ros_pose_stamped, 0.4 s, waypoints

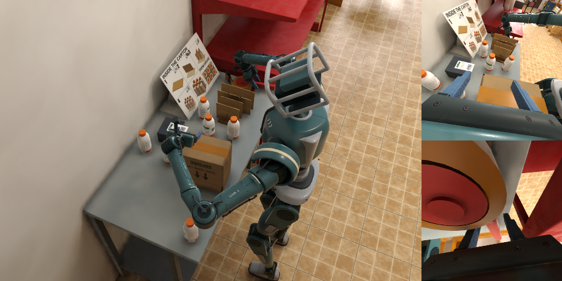R 350 -574 896, -54 -7 -84, 13 -99 0, 51. L 455 121 1169, 7 -83 -55, -100 -8 0, 88. Base. Camera -63 1059 2432, 25 -57 -78, -92 -39 -1
right_pose: {position: {x: 0.3502, y: -0.5740, z: 0.8961}, orientation: {x: 0.958, y: 0.063, z: -0.281, w: 0.019}}
right_gripper: {position: 0.0509}
left_pose: {position: {x: 0.4547, y: 0.1208, z: 1.1693}, orientation: {x: 0.647, y: -0.598, z: 0.349, w: 0.321}}
left_gripper: {position: 0.0881}
base: {forward: 0.0000, left: 0.0000, turn_left: 0.000}

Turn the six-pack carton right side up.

right_pose: {position: {x: 0.3716, y: -0.5704, z: 0.9320}, orientation: {x: 0.957, y: 0.063, z: -0.282, w: 0.019}}
right_gripper: {position: 0.0499}
left_pose: {position: {x: 0.4548, y: 0.1211, z: 1.1692}, orientation: {x: 0.647, y: -0.598, z: 0.349, w: 0.321}}
